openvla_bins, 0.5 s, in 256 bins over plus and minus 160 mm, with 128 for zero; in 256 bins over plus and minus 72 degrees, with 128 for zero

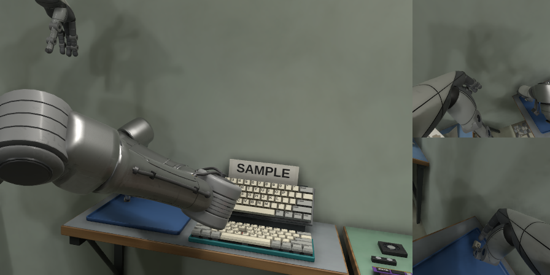R -242 173 1153, -6 98 17, -23 -18 96, 10, tips 16 32 134, 16 69 135, 7 47 81, -11 44 72. L -372 -228 978, -7 98 17, -5 17 -98, 104, tips 9 10 133, 25 -112 135, 6 -113 135, -11 -113 131. Base. Camera 407, 6 -98 -17

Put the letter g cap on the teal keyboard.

128 131 129 128 128 128 9 129 132 127 129 124 127 128 128 126 128 128 126 128 128 128 128 128 128 255 128 128 128 128 128 128 128 128 128 128 128 128 128 128 128
